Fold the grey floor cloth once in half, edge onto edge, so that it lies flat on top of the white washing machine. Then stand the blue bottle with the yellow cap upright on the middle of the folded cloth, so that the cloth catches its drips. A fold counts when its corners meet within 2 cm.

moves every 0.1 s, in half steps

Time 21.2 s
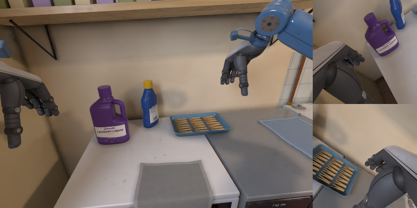C523 R582552410500600499494501600136t521485675i530648677m506649678r482650673l460647646e668544327 L413551347500600500505500400136t521515675i530352677m506351678r482350673l460353646e393546223

R503498498 L502496496
L503498498
hold
Re497496500 Le501494502
Re498494497 L502498496e504494499
Re498492497 Le504492499
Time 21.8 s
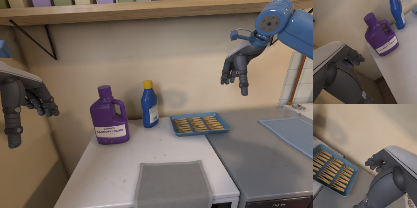C523 R582552410500600499494501600136t521485675i530648677m506649678r482650673l460647646e668543327 L413551347500600500505500400136t521515675i530352677m506351678r482350673l460353646e393546223

Re499492496 Le504490499
R503500498e499490496 Le506488498
Re500486493 Le506486495
Re500486493 Le506484495
Re500484493 L502498496e508484494
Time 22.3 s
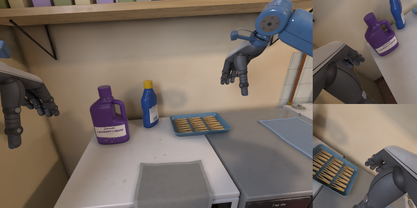C523 R582552410500600499494501600136t521485675i530648677m506649678r482650673l460647646e669540325 L413551347501600500505500400136t521515675i530352677m506351678r482350673l460353646e395543221

Re498482491 Le508482494
Re500480490 Le511480495
Re500480490 Le511480495
Re500480490 Le511480495
Re498478491 Le510478493
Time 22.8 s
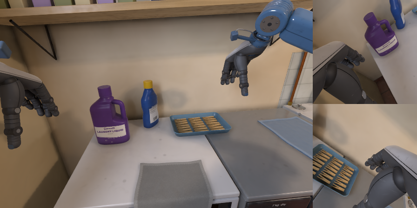C523 R582552410500600499494501600136t521485675i530648677m506649678r482650673l460647646e671534322 L413551347501600500505500400136t521515675i530352677m506351678r482350673l460353646e398539218

Re498478491 Le510476493
Re497478490 L500498497e511476495
Re497478490 Le511476495
R503500498e497476490 Le511476495
Re498476491 L502498496e511476495
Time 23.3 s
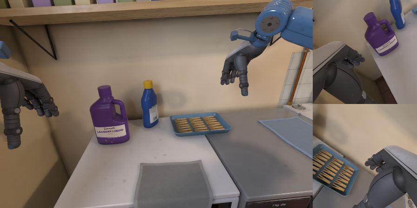C523 R582552410500600499494501600136t521485675i530648677m506649678r482650673l460647646e671528319 L413551347501600500504500400136t521515675i530352677m506351678r482350673l460353646e401533215

Re498476491 Le509476496
Re496478491 Le510478497
Re496478491 Le510476497
Re496476491 Le510474497
Re496474491 Le510474497
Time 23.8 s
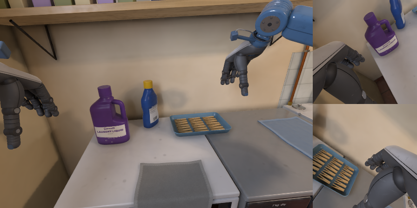C523 R582552410500600499494501600136t521485675i530648677m506649678r482650673l460647646e672522316 L413551347501600500504500400136t521515675i530352677m506351678r482350673l460353646e404526212

Re496474491 Le512476499
R503496498e495478494 L502496496e510478500
Re495484496 Le507484502
Re495488496 Le505488504
R502496499e494488499 Le504488505
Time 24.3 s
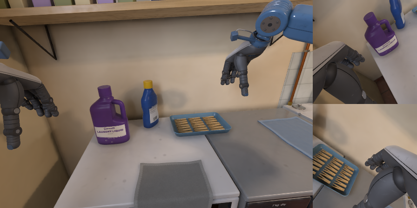C523 R582553410500600499494501600136t521485675i530648677m506649678r482650673l460647646e672517313 L413551347501600500504500400136t521515675i530352677m506351678r482350673l460353646e406521210

Re494490499
hold
hold
hold
hold
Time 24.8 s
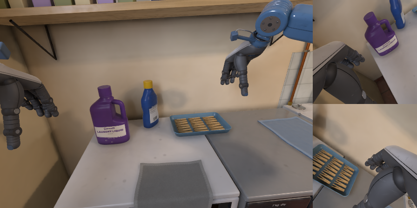C523 R582552410500600499494501600136t521485675i530648677m506649678r482650673l460647646e672515313 L413551347501600500504500400136t521515675i530352677m506351678r482350673l460353646e407520210

R501498494t500502501i500498501m500498500r500498500l500499501 L507498500t500498501i500502501m500502500r500502500l500501501
R496502491t500504501i500495501m500495500r500495500l500497502 L513502501t500497501m500501500r500506500l500504502
R491508487500498500500i500495501 L520506503500502500500t500486503i500507502m500504500r500506500
R487512482t500505501i500498500m500495500r500495500l500497502 L525510504500504500500t500495501i500502500r500501500l500500501
R482518476500496500500t500506500m500495500r500495500l500496502 L533516508501506502500t500495500i500501499m500505500r500502500l500501501
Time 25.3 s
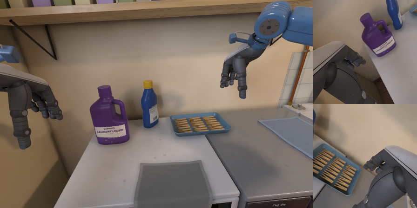C523 R580554408500600499494501600130t521489676i530637680m506644678r482644673l460643648e671517312 L416553348501600500503500400126t522505678i530361680m506354678r482355673l460356648e407521211

R477522472t500506500i500503498m500495500r500495500l500496502 L540520510501506502500t500500499i500499498m500506500r500505500l500504502
R473524470500496500500t500504500i500500498m500495500r500495500 L547524513500506500500t500497499i500501498m500509500r500508500
R471526467500496500500t500505500i500499498m500494500r500495500l500496502 L551528512500506500500t500496500i500503498m500506500l500504502
R468530464500496500500t500505500i500503498m500495500r500495500l500494503 L552530514500506500500t500495500i500506499m500505500r500505500l501504502
R468530464501496502500t500506500i500512498m500494500r500494500l500493503 L553528515502508499500t500495500i500504500m500506500r500506500l501505503
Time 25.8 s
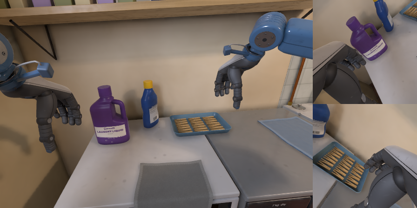C523 R571563399500600499490501599116t522499677i529638679m506635678r482635673l460635652e669522310 L429562352500600499497499400114t522501677i530367678m506364678r482364673l460363651e410525215

R468528464501494502500t500505500m500495500r500495500l500497501 L553528515502508499500t500495500i500505500l501507503
R468528464t500506500m500494500r500494500l501497501 L552530514503508500500t500495500i500506500m500506500r500506500l500508503
R468528464500496500500m500495500r500495500l501495502e482512496 L554530513501508502500t500495500i500504500m500505500r500505500l500507503
R468530464500496500500t500506500m500494500r500494500l500492502 L552528514500506500500t500494500i500505500m500506500r500506500l500507502
R468530467500496500500m500495500r500495500l500492502 L553528515502506499500t500492500i500505500m500505500r500505500l500506501e531530525
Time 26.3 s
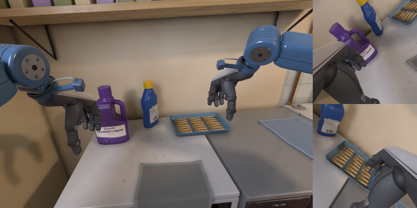C523 R563570391500600500486500599110t522506677i530647677m506627678r482627673l461628655e665527307 L442569356499600499490499400100t522494677i529373678m506373678r482372672l461373655e415531220

R468530467500496500500t500506500m500494500r500494500l500494500 L554530513502506499500t500495500i500506500m500506500r500506500l500506500
R468528467500496500500t500507500m500495500r500495500l500495500 L554530513502506499500t500494500i500507500m500505500r500505500l500504500
R467530465500496500500t500509500m500494500r500494500l500496500 L552530514501506502500t500495500m500506500r500506500l500504500
R465530466500496500500t500510500m500492500r500495500l500495500 L554530513502506499500t500493500i500507500m500507500r500508500l500505500
R467530469501496502500t500509500m500494500r500494500l500495500 L554528513502506499500t500491500i500506500r500506500
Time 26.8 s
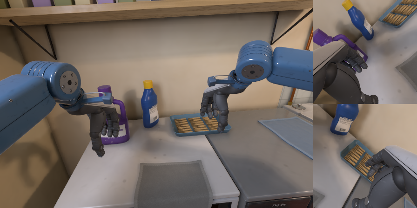C523 R552580382500600500482500598091t522519677i529647677m506616678r483618673l461617655e660532304 L457579361500600499484499401079t522484677i529384678m506383678r482383672l461383655e422537225

R466528470t500508500m500495500r500493500l500495500 L554530510t500490500i500508500m500507500r500505500l500504500
R465532469500498500500t500501500m500495500l500495500 L553530511501504502500t500491500r500505500l500504500
R463532470500498500500t500501500m500495500r500495500l500495500 L555530511t500497500i500505500m500505500r500505500l500504500
R464530472t500501500m500495500r500495500e472512496 L553530511502504499500t499498500i500505500m500505500r500505500l500504500
R466528470501496502500m500495500r500495500 L553530511502504499500m500505500r500505500l500503500
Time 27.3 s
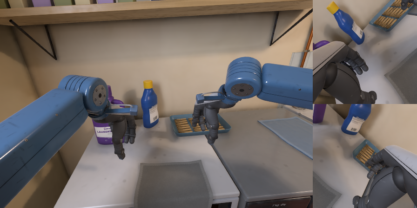C523 R542589374500600500480500598083t522524677i529647677m506609678r483609673l461610655e653537301 L471588364500600499480499402061t521475677i529393678m506391678r483390673l461389655e430544230

R466528470t500502500m500497500 L553528511502504499500t500493499i500504500m500502500
R467528472500498500500t500502500 L550526510500504500500t500500499i501500500m500501500r500501500
R472524476 L543524508t500501500m500501500r500501500
R477518479500498500500t500505499i500495501m500498499r500514500l500514500 L535520507503502500500t500503501i500499500
R483514483t500499500i500499500m499500500r499500500l500501500 L528514504503502500500
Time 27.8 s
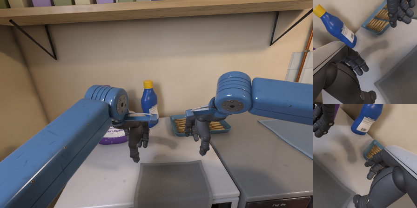C523 R534595369501600500478500598078t522526677i529646678m506606678r483609673l461614655e647540299 L481595367499600500478499402059t521474676i530394678m506394678r483393673l461390655e438548234

R489510488t499500500i500497500r500497500l500497500 L521508502
R493506490i500495500m500501501r500495500l500494499 L516504501
Ri500491500r500497500l500499500
Ri500490500r500499500l500498500 L504498499
Ri500490500
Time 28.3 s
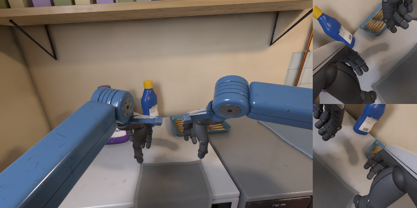C523 R532597367501600500478500598072t521526677i529633678m506606678r482607673l461611655e645541298 L484597367499600500477500403059t521474677i530394678m506394678r483393673l461390655e440550234

Ri500490500l500498500
Ri501490500
Rt500498500i501489500
R502496496i500489500 L502496496
Ri500489500 L502494496
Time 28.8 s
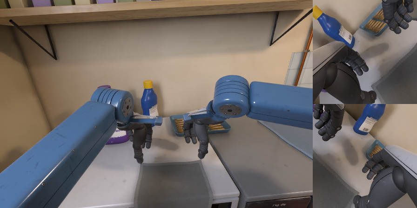C523 R532597367500600500478500598065t521525677i530616678m506606678r482607673l461610655e645541298 L484597367499600500477500403059t521474677i530394678m506394678r483393673l461390655e440550234

R503496498i500489500
Rt501507499i500498500m500498499 L503496498
Rt502520497i500494499m500495498
Rt500501500i500498500m500500499
R501502494t500498501i500495500m500499501r500497500l500498500 L503502498500502500500t500498500r500502500l500503500
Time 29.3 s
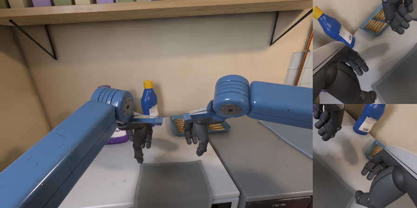C523 R532597367500600500478500598050t522534676i530607678m506604677r482607673l461610655e646541298 L484596367499600500477500403059t521474677i530394678m506394678r483393673l461390655e440550234

R502512489t499494501i500500501m500501501 L507514492t500494499i500503500m500501500
R503526483501502502500t501510499i500496499m500498500r500495500l500495500 L509526488500504500500t500498500i500501500r500501500l500501500
R503536480501504502500t500499500i500499500m500499500r500499500l500499500 L511536485t500496500i500504500m500504500r500503500l500502500
R501540482500504500500t500501501i500495500m500496500r500496500l500497500 L509540486500502500500t500496500i500505500m500505500r500505500l500505500
R502538489t499498501m500496500l500497500 L507540490500502500500i500505500
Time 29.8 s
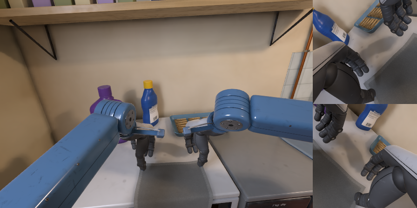C523 R532605363500600500480500598048t521532677i530603678m506602678r482602673l461605655e645545294 L486605365500600500475500403048t522468677i530399678m506398678r483399673l461396655e441551231

R502532496i500495500m500496500r500497500l500496500 L503532498i500502500m500501500
R503524498t500506499 L502524499t500490498i500505499m500502499
R503516498t501511498i500494499m500497500 L503516498t500499500i500501500m500502500
R504508499t500499500i500499500m500499500 L503508498t500495499i500504499
R503504498t500496501m500501500 L500502497t500505501i500498501
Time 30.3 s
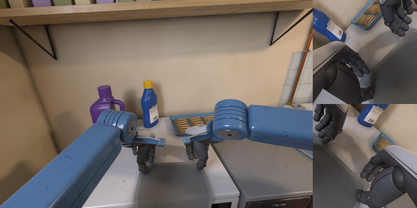C523 R532611363500600500481500598038t522538676i530597678m506598678r482600673l461602655e644546292 L487611365500600500474500403038t522462676i529403677m506401678r483400673l461397655e442552231

R502502499m500501500 L500502497i500499500
R502504499 L500502497
R502504499 L502504499
R502504499 L502504499
R502504499
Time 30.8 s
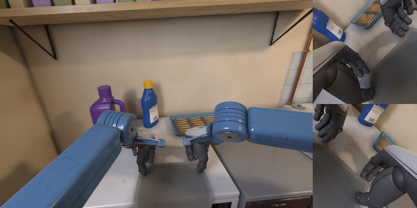C523 R532612363500600500481500598043t521535677i530598678m506599678r482600673l461602655e644547291 L486612365500600500474500403042t522465676i530402678m506401678r483400673l461397655e442552231

Lt499501500
R503502498
hold
Lt500502501
Rt500499500
Rt500504500i500497500m500497500r500497500l500497500 Lt500499500i500502500m500503500r500503500l500503500
R502502499t500505500i500493500m500494500r500493500l500493500 Lt500495500i500506500m500506500r500506500l500507500
R502504499i500494500m500491500r500494500l500491500 Lt500491500i500509500m500509500r500509500l500510500
Rt500505500i500495500m500495500r500495500l500495500 Lt500491500i500504500m499505500r500505500l500505500
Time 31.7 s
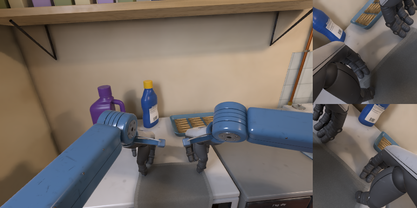C523 R532612363500600500481500598034t521538677i530593678m506593678r482594673l461596655e644547291 L486612365499600499474499403034t521463677i530407678m506407678r483406673l460404655e442552231

Rt501505500i500495500m500495500r500495500l500496500 L502502499t500495500i500504500m499505500r500505500l500504500
Rt501505500 Lt500500499i501500500m499500500r500504500l500503500
R504502499t501502500i500499500m499500500r500497500l500497500 Lt501489497i500506499m500503499r500506500l500506500
Rt501512497i500494498m500497499r500495500l500495500 Lt502477493i500512497m501506498r500505500
Rt502523494i499489497m500494498r500494500l500494500 Lt503471490i499515495m501508497
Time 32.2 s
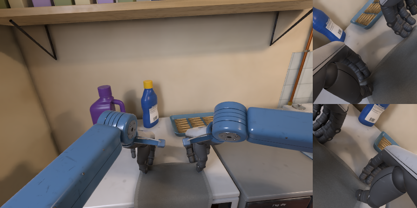C523 R532612363500600499481501598024t521542677i530588678m505589678r482588673l461591655e644547291 L486612365499600499474499403014t522449674i530415677m505413677r483414673l460411655e442552231

Rt502523493i499489497 Lt502481494i499510497r500502500l501502500
R502502499t501512497i500494499r500497500l500497500 Lt501492498i499505499m500502500r500502500l501502500
Rt500501500i500498500m500499500r500497500l500497500 L500500497t500497500i500503500m500500501
R503500498t500498501i500499500m500500501 Lt500500501r500503500l500502500
R503502498t500496501r500497500l500498500 L502502499t500503502i500502500m500500501l500503500
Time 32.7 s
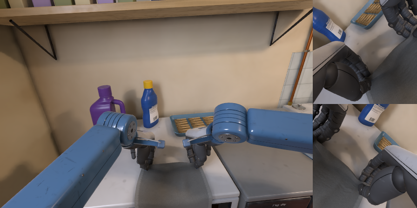C523 R532613363500600500481500598004t522557673i530581677m506583676r482582673l461584655e644547291 L486612365500600500474500403003t522441672i529418676m506417676r483417673l461414655e442552230

Rt500495502i500500501l500498500 Lt500505502i500501500r500503500
R502504499t500494502i500501501 L503504498t500506502i500500501l500502500
Rt499494502 Li500499501r500502500l500502500
R502504496r500499500l500499500 Lt500506502l500501500
Rt500501500i500498499m500498500 L502504496t500498500i500502500m500501500l500501500
Rt501512497i500492498m500495499 Lt501487496i500507498m500504499
Rt503523491i499487495m500493497 Lt503476491i499513495m500508498
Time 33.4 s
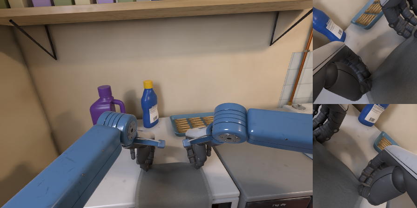C523 R532613363500600500481500598004t522555674i529580677m506581677r482579673l461581655e644547291 L486612365500600500474500403003t522444674i530419677m506418677r483421673l461418655e442552231

R503502498t503525490i499486495m500493497r500499500l500499500 L502502496t503475490i499515494m500508497r500501500l500501500
Rt503524490i499485495m501494498r500498500l500498500 Lr500502500l500502500
Lt503477490
Rt503524490m501494498 Lt503477490i500516494m500506498r500502500l500502500
Rt503525490i499484494m500493498r500498500l500498500
Lt503476490
Rt503526490i499483494 Li498517494m501506498r500501500l500501500
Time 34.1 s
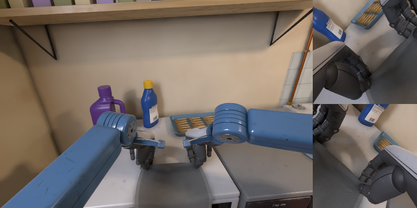C523 R532613363500600500481500598000t522558674i529579677m506578677r482575673l461578655e644547291 L486612365500600500474500403000t523441674i531419677m505422676r483423673l461421655e442552230

R503498500t503526489m500493497r500499500l500499500 L502498499
R502492503r500499500 L503492500
R502480506t503527489i500482493m501492497r500498500l500499500 L502480506t503475490i499518494m500506497r500501500l500501500
R500468510m501492497 L501466512
R501458519l500499500 L500458520m500507497r500501500
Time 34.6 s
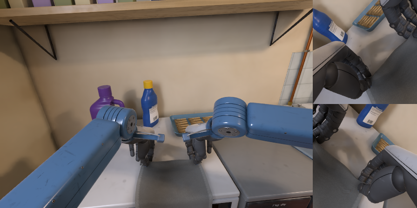C523 R532609365500600500481500598000t523558675i531580678m506577677r482573673l461577655e644546292 L486607367500600500474500403000t522441674i530420678m505423677r483425673l460422655e442551232

R500454527t502527488i498481493l500499500 L503456528t503474489i499519493r500502500l500501500
R503456538502500499500m500492496 L503458538500500500500m501508497
R504460546r500499500l500499500e490476534 L503458548502500499500l500501500
R504458552503500500500t502528488e492472536 L504460552t502473489
R502458553 L505458554503500500500l501501500
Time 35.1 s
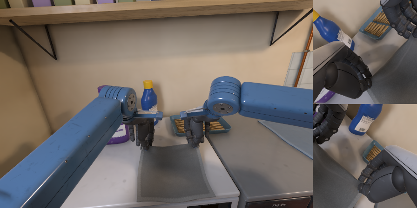C523 R533599376501600501481499598000t523558675i530579678m505577677r482573673l461576655e642541299 L486598377500600500474500403000t523441675i531420678m506423677r483427673l460423655e443550243

R504460552503500500500 L505458551504500499500t502473488
R503460548 L504460546504500499500t502473488i498520492m500508496r500501500
R503466528507500500500 L501466529508500501500l500501500
R504474505513500501500 L502474506513500501500
R503488470518500501500 L501488472517500500500
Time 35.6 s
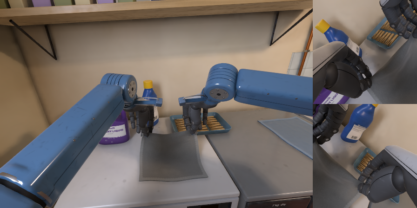C523 R533590386501600506480494598000t523558675i530580678m505577677r482572673l461576655e641537304 L487589388500600506474506404000t523441675i531420678m505424677r483427673l461425655e444548251

R500500443523500501500e520524470 L499502441523500501500t502473488
R497518425523500501500i498480492e519532461 L498516427523500501500
R500530423522500499500e514534455 L499530424522500499500
R501542430519500499500e510534453 L499540431520500500500
R499546441516500498500e504530458 L499546438516500501500
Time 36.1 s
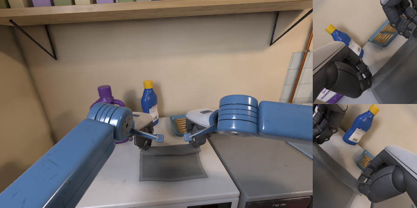C523 R532596369501596527481474594000t523559675i530580678m505577677r482572673l461576655e647545293 L486595371501596527474526407000t523440675i532420678m505424677r483428673l461425655e441552224

R500546453512500499500 L502544452511500502500
R500540463507500500500 L500540463508500501500
R501530472506500501500 L500530473506500501500
R501518482504500499500 L501520482504500499500
R502508489 L503508490
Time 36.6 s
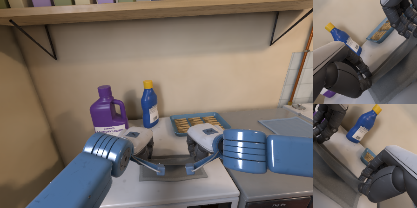C523 R532604362502594533481468593000t523559675i530580678m505577677r482572673l461576655e647550285 L486603364501594533475532409000t523440675i532419678m505424677r483428673l461425655e444553210

Rm501492496 L502502493
R502498499
hold
hold
R503500498503500500500 L503500498
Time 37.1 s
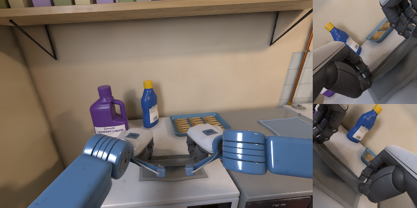C523 R532605362502594533481468593000t523559675i530580678m506577677r482572673l461576655e647551285 L486604363501594533475532409000t523440675i532419678m505424677r483428673l461425655e444553210

R505506496506500501500 L505506496503500500500
R507514492508500501500 L506514495508500501500
R508520491510500500500 L508520494513502501500
R508520491512502499500t502523491i498483494m501493497r500501500 L508518494512502499500t501478491i497518494m501507497r500499500l500499500
R506514495t500510497i499490497m500497499r500504500l500504500e498502497 L505514494507500500500t500491497i498510497m501502499r499496500l500496500
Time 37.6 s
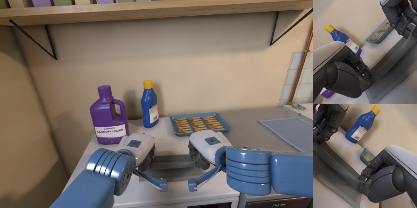C523 R533609361502591541481460590000t522559675i530580679m506577678r482573673l461576655e648553281 L487608363502592540474539412000t523440675i531419679m505424677r483427673l461425655e446555206

R504506495503500500500t499496501i500500499m500504500r500509500l500507500 L504506495t499505501i498501499m501496500r500491500l500493500
R502500496t499495501i500498499m500502500r500506500 L504500495t499505502i499502499m500498501r500494500
R502500493498500501500t499491502i500502499m500505500r500507500l500507500 L502498493498500501500t499509502i499499499m500495501r500494500l500493500
R501496492496500501500i500501499m500502500r500502500l500503500 L501496492496500501500i500500499r500498500l500497500
R502496489493500500500t500492501i500505499m500505500r500505500l500505500 L502496489493500500500t499508501i500496500m500495500r500496500l500495500
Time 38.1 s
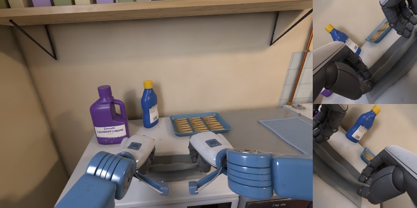C523 R533609360502592539481462591011t521550677i530582677m506582678r482582673l461585655e648553281 L487609362501592539474538411010t521450677i530419678m505418678r482418673l461416655e447555205

R501496487493500500500t500499500i500501500m500501500r500501500l500501500 L501496487493500500500t500501500i500500501m500500499r500499500l500499500
R502498486490500500500t500498500i500504501m500503501r500504500l500504500 L502496486490500500500t500501499i500497500m500498499r500497500l500497500
R502496486490500500500t500501500i500501501r500502500l500502500 L502496486490500500500t500498499i500501500m500501500r500499500l500499500
R502496486488500501500t500497500i500504500m500505500r500505500l500505500 L502494486488500501500t500502500i500496500m500496501r500496500l500496500
R503496483487500499500t500501500i500499500m500500499r500499500l501500500 L501494484488500501500t500501500i500498500m500499500r500499500l500499500
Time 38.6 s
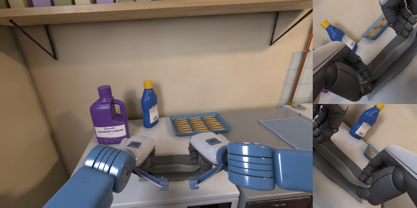C523 R533609356501595530481471594018t521547677i530586678m506587678r482587673l461590655e648553281 L487608358501595530474529408015t521452677i530416678m505415678r482414672l461411655e445554206

R502496479484500499500t500497500i500503500m500502500r500502500l500502500 L501494482484502499500t500504500i500495500m500495500r500496500l500496500
R499494476481500501500t500500499i499500500m500499500r500499500l500499500 L502494476480502500500t501500500i501500500m500500499r500501500l500501500
R501486484481500501500t500496500i500504500m500504500r500504500l500504500e498492514 L500484483481500501500t500503500i500497500m500497500r500497500l500497500
R501476494483500500500t500494500i500506500m500507500r500507500l500507500e497488522 L502476493483500500500t500506500i500495500m500495500r500494500l500495500
R504464509488500501500t500490500i500510500m500510500r500510500l500510500e496486525 L502462509488500501500t500509500i500491500m500491500r500490500l500490500
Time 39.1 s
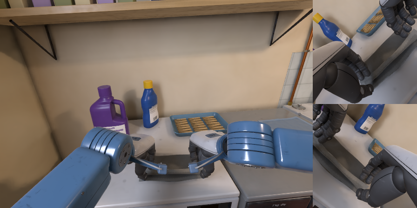C523 R533606351501599515481485597028t521542677i530591678m506591678r482592673l461595655e648551283 L487605353501599515473515405025t521457677i530410678m505410678r482409672l461407655e440551210

R503454520t500491500i500509500m500508500r500509500l500508500e496484525 L503454520t500510500i500490500m500490500r500490500l500490500
R504456522e495486524 L505456524
R502468516i500502500e494490519 L505468516499500498500
R503484508 L502482509
L501490502500500500500
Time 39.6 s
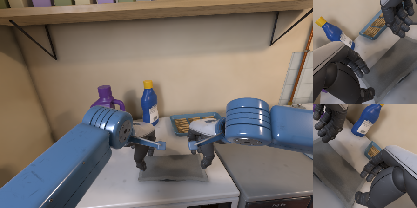C523 R533599356500599514481486597042t521535677i530598678m506598678r482599673l461601655e648549287 L487598358501599513473513405042t521465676i530402678m505402678r482401673l461398655e438550218

R502496499
hold
Rt500501500i500499500m500499500r500499500
R502502493
R503506488503500500500t500502500l500499500
R504512475506500498500t500503500i500497500m500497500r500497500l500497500 L502498499
